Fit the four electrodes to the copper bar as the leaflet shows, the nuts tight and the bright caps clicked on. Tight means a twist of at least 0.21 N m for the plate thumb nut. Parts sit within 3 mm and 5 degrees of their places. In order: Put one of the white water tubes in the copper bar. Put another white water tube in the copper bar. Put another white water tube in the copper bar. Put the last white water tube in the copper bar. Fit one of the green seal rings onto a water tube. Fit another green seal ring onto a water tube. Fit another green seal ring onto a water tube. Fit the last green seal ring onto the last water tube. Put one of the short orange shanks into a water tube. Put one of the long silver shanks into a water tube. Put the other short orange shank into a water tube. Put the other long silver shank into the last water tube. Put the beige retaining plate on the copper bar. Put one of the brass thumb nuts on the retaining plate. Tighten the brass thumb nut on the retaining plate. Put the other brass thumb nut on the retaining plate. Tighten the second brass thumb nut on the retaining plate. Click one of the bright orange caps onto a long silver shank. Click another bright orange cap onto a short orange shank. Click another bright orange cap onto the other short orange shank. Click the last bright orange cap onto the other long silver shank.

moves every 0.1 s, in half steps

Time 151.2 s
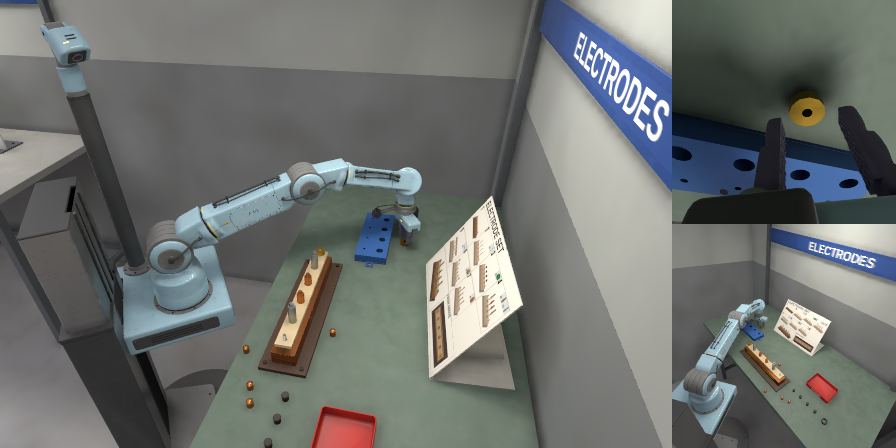C534 R554713541501600499529499404041e476648517

hold
R499510498
R501520497
R501524497
R501520497500500500460
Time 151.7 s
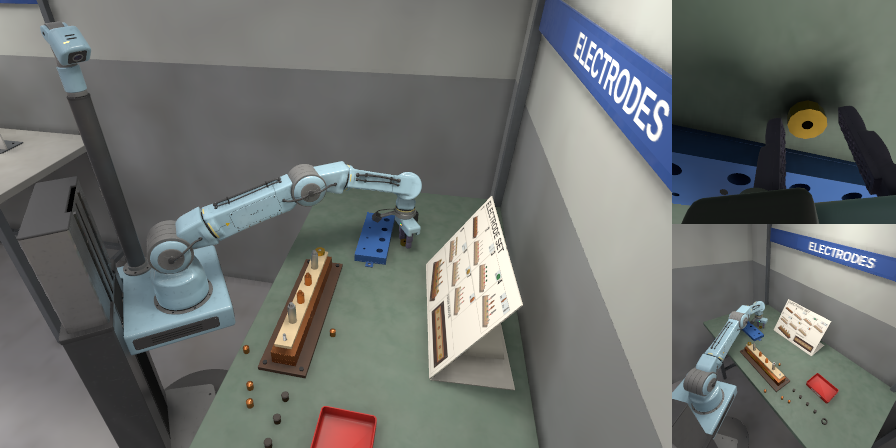C534 R554717541501600499529499404041e477649517

R501514494
hold
R501502497
hold
hold
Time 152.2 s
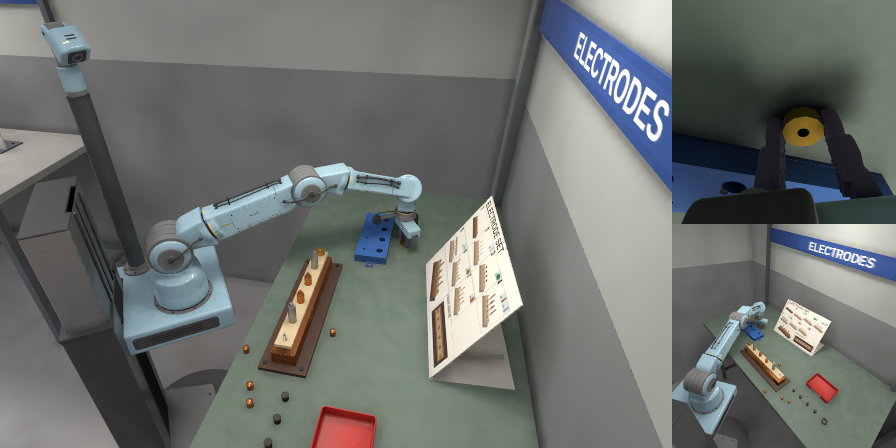C534 R554718540501600499529499404028e477650517

hold
hold
R494480492500494500500
R488460482500486500500
R473446463500478500500
